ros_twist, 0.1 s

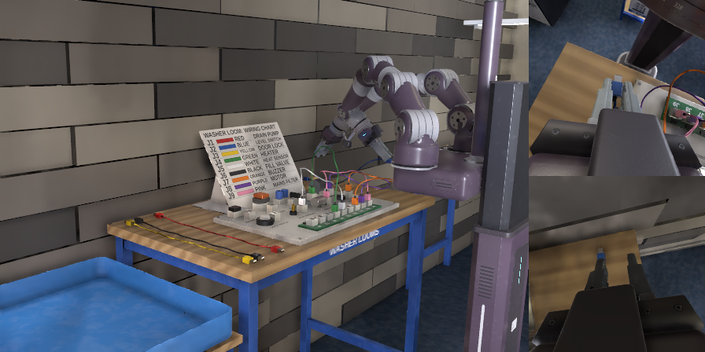R 706 -274 104, 60 -2 -80, -3 -100 1, 32. L 322 -139 149, -67 -16 -73, -23 97 0, 17. Base. Camera -636 1673 479, 63 -75 -20, -76 -65 1

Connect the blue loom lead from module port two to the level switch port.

right_twist: {linear: {x: 0.034, y: 0.121, z: -0.111}, angular: {x: -0.01, y: -0.13, z: -0.15}}
right_gripper: {position: 0.032}
left_twist: {linear: {x: 0.031, y: 0.103, z: 0.014}, angular: {x: 0.01, y: -0.17, z: 0.14}}
left_gripper: {position: 0.000}
cmd_vel: {linear: {x: 0.000, y: 0.000}, angular: {z: 0.00}}
